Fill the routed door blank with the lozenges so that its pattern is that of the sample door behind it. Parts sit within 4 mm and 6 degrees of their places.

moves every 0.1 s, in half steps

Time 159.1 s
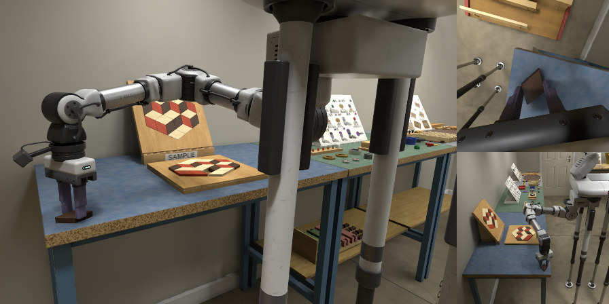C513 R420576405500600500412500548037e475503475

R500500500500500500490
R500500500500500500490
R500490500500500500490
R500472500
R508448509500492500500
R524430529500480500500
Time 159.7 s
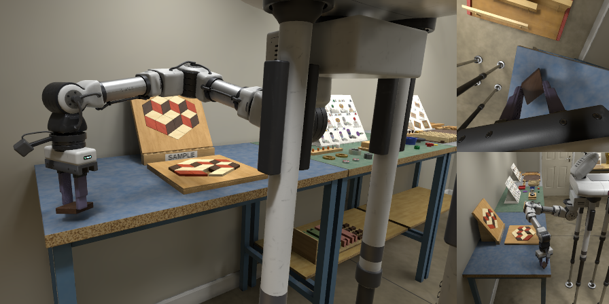C513 R420569406500600500411500545037e476500475

R545434554500472500500
R562456576500468500500
R574478589500466500500
R578492594501466499500
R580500595501466499500
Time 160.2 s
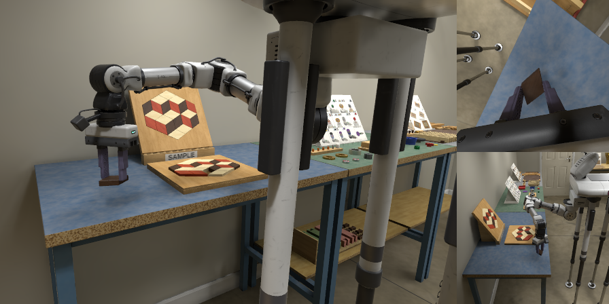C513 R437560426500600500402500518037e496496490

R580502595501466499500
R578502597500466500500
R578500597501466499500
R580502595500466497500
R580502595500466497500
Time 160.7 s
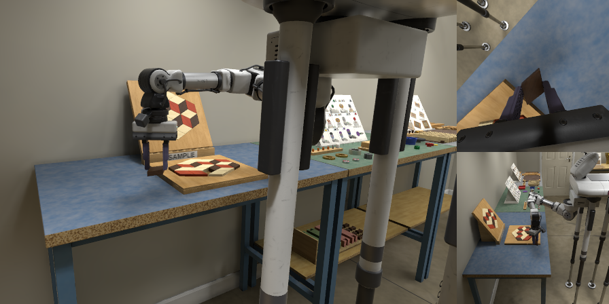C513 R457561450500600500401500488037e527500503

R580500595501466499500
R580500595501466499500
R578500594501466499500
R578502594500466500500
R577508592500468500500
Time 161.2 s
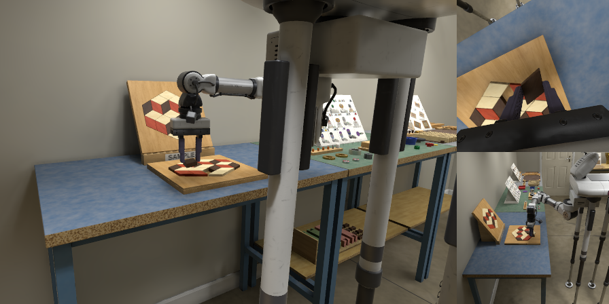C513 R477561473499600500408499460037e560507503

R573516588501468499500
R558524572501474499500
R538534547501482499500e546532485
R519532523501490499500e521530494
R507518507e507516499
